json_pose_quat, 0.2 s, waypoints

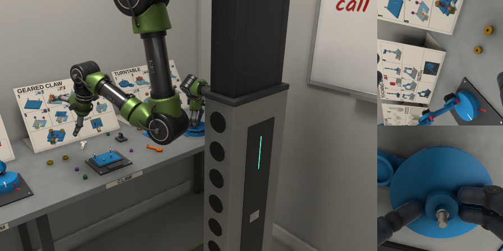R 410 -266 39, 0 0 -100, -41 91 0, 35, tips 0 -27 130, 12 26 130, -12 26 131. L 464 341 232, 80 21 -56, -54 -14 -83, 126, tips 0 75 145, 12 -74 147, -12 -74 147. Base. Camera -733 751 692, 70 -59 -39, -65 -76 -1
{"right": {"position": [0.410, -0.266, 0.039], "rotation": [0.001, 0.212, -0.977, -0.001], "gripper": 0.035, "thumb": [0.000, -0.027, 0.130], "index": [0.012, 0.026, 0.130], "middle": [-0.012, 0.026, 0.131]}, "left": {"position": [0.464, 0.341, 0.232], "rotation": [0.372, -0.699, 0.539, -0.287], "gripper": 0.126, "thumb": [0.000, 0.075, 0.145], "index": [0.012, -0.074, 0.147], "middle": [-0.012, -0.074, 0.147]}, "base": [0.000, 0.000, 0.000]}

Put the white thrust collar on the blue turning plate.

{"right": {"position": [0.410, -0.266, 0.042], "gripper": 0.036, "thumb": [0.000, -0.026, 0.130], "index": [0.012, 0.025, 0.130], "middle": [-0.012, 0.025, 0.131]}}
